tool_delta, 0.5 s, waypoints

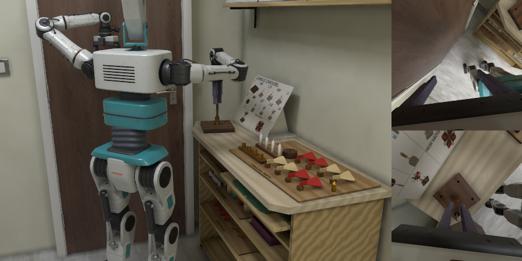R 115 486 2163, 0 100 0, -69 0 -73, 24. L -472 294 2156, 0 100 0, 89 0 -46, 128. Base. Camera 1492, 0 29 96, 100 1 0

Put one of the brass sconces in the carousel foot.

R506504412 L500500500
